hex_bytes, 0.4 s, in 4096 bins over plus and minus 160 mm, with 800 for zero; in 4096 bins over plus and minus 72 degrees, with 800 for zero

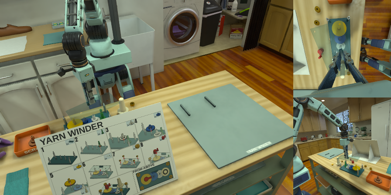R -293 590 773, 1 100 0, -60 0 80, 11. Base. Camera 740, -4 61 79, 100 6 0

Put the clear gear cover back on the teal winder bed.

95890395B7F67FF90EF2B800800800
